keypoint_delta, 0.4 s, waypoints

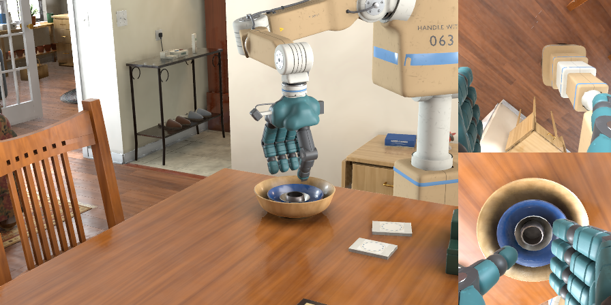R 145 521 1574, 1 100 2, -39 -1 92, 46, tips 0 -38 181, 43 34 184, 14 34 184, -14 34 184, -43 34 184. L 1016 207 1857, 1 100 0, -98 1 -22, 156, tips 0 97 180, 43 -93 183, 14 -93 183, -14 -93 183, -43 -93 183. Camera 641, -1 29 96, 100 4 0

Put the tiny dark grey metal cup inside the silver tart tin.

R500482499506501483493501516t500489500i500511500m500511500r500511500l500511500 L499500500
